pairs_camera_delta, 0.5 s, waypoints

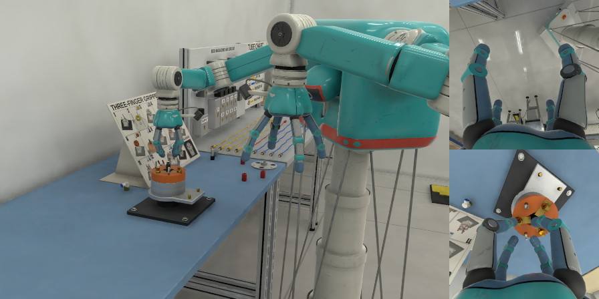R -164 7 1371, -1 97 22, -59 18 -79, 34, tips 0 -24 123, 24 0 123, 0 23 123, -23 0 123. L 109 9 859, -3 96 27, -22 -27 94, 126, tips 0 73 123, 73 0 123, 0 -73 123, -73 0 123. Base. Camera 536, 3 -96 -26

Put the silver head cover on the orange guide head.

R: position x=+31 y=-18 z=+38 rotation rx=+0.0 ry=+0.0 rz=+0.2 grip=+10 thumb thumb_x=+0 thumb_y=-5 thumb_z=+0 index index_x=+5 index_y=+0 index_z=+0 middle middle_x=+0 middle_y=+5 middle_z=+1 ring ring_x=-5 ring_y=+0 ring_z=+1 | L: position x=+0 y=-1 z=+0 rotation rx=+0.0 ry=+0.0 rz=+0.1 | base forward=+1 left=+0 turn_left=+0.0
